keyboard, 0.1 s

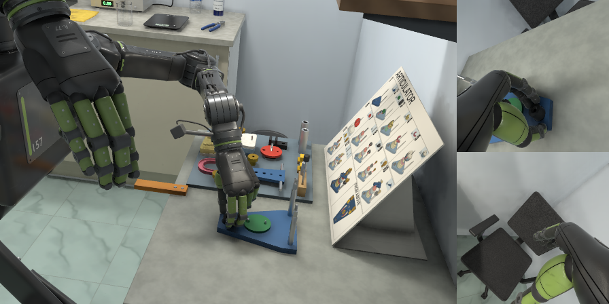R -128 265 457, 0 100 0, 73 0 -68, 96, tips 15 -12 123, 21 106 124, 4 106 125, -13 107 122, -28 104 102. L 41 617 815, -1 100 0, -40 -1 92, 32, tips 15 -23 125, 23 -70 125, 6 -70 125, -10 -40 62, -21 -39 56. Base. Camera 645, 3 49 87, 100 -7 0

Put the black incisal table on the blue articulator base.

L> r3 s1 x3 thumb 0 2 0 index 0 -1 -1 middle 0 -1 1 little -1 -1 -1
